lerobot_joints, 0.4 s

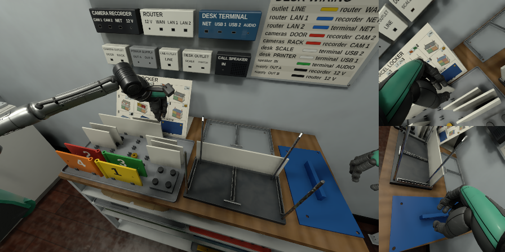R joints 47 80 -53 89 116 -62 -64, 448 -399 192, 0 0 -100, 50 87 0, 25, tips 15 27 124, 21 67 126, 4 67 125, -12 67 122, -27 70 109. L joints 60 64 -59 112 54 -69 44, 517 254 246, 0 0 -100, -100 3 0, 10, tips 15 -34 125, 21 -59 125, 4 -60 125, -12 -60 122, -27 -62 109. Torso joints 349. Base. Head 15 40. Camera 97 23 614, 72 20 -67, 27 -96 -1
{"right_j1.pos": 47.4, "right_j2.pos": 80.5, "right_j3.pos": -53.4, "right_j4.pos": 88.9, "right_j5.pos": 116.4, "right_j6.pos": -62.5, "right_j7.pos": -63.8, "right_grip.pos": 26, "right_thumb_x.pos": 14.8, "right_thumb_y.pos": 26.9, "right_thumb_z.pos": 124.3, "right_index_x.pos": 20.9, "right_index_y.pos": 66.7, "right_index_z.pos": 125.7, "right_middle_x.pos": 4.1, "right_middle_y.pos": 66.6, "right_middle_z.pos": 125.4, "right_ring_x.pos": -12.4, "right_ring_y.pos": 67.0, "right_ring_z.pos": 121.7, "right_little_x.pos": -27.5, "right_little_y.pos": 69.6, "right_little_z.pos": 109.4, "left_j1.pos": 60.4, "left_j2.pos": 64.3, "left_j3.pos": -58.7, "left_j4.pos": 111.8, "left_j5.pos": 53.5, "left_j6.pos": -69.5, "left_j7.pos": 44.4, "left_grip.pos": 11, "left_thumb_x.pos": 15.2, "left_thumb_y.pos": -33.9, "left_thumb_z.pos": 124.8, "left_index_x.pos": 20.7, "left_index_y.pos": -58.9, "left_index_z.pos": 125.2, "left_middle_x.pos": 3.7, "left_middle_y.pos": -59.6, "left_middle_z.pos": 125.2, "left_ring_x.pos": -12.2, "left_ring_y.pos": -59.8, "left_ring_z.pos": 121.5, "left_little_x.pos": -27.3, "left_little_y.pos": -61.9, "left_little_z.pos": 109.2, "t1.pos": 349.5, "forward.pos": 0.0, "left.pos": 0.0, "turn_left.pos": 0.0, "pan.pos": 15.4, "tilt.pos": 40.0}

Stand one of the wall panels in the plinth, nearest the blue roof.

{"right_j1.pos": 47.4, "right_j2.pos": 80.6, "right_j3.pos": -53.4, "right_j4.pos": 89.0, "right_j5.pos": 116.3, "right_j6.pos": -62.4, "right_j7.pos": -63.8, "right_grip.pos": 25, "right_thumb_x.pos": 14.6, "right_thumb_y.pos": 27.3, "right_thumb_z.pos": 124.4, "right_index_x.pos": 20.9, "right_index_y.pos": 66.7, "right_index_z.pos": 125.9, "right_middle_x.pos": 4.1, "right_middle_y.pos": 66.8, "right_middle_z.pos": 125.7, "right_ring_x.pos": -12.5, "right_ring_y.pos": 67.0, "right_ring_z.pos": 121.7, "right_little_x.pos": -27.3, "right_little_y.pos": 69.8, "right_little_z.pos": 109.3, "left_j1.pos": 52.7, "left_j2.pos": 64.0, "left_j3.pos": -61.6, "left_j4.pos": 108.4, "left_j5.pos": 46.3, "left_j6.pos": -60.1, "left_j7.pos": 46.2, "left_grip.pos": 11, "left_thumb_x.pos": 15.4, "left_thumb_y.pos": -33.9, "left_thumb_z.pos": 124.8, "left_index_x.pos": 20.7, "left_index_y.pos": -59.0, "left_index_z.pos": 125.2, "left_middle_x.pos": 3.7, "left_middle_y.pos": -59.8, "left_middle_z.pos": 125.2, "left_ring_x.pos": -12.2, "left_ring_y.pos": -60.5, "left_ring_z.pos": 121.6, "left_little_x.pos": -27.2, "left_little_y.pos": -62.7, "left_little_z.pos": 109.2, "t1.pos": 349.4, "forward.pos": 0.0, "left.pos": 0.1, "turn_left.pos": 0.0, "pan.pos": 15.4, "tilt.pos": 40.0}
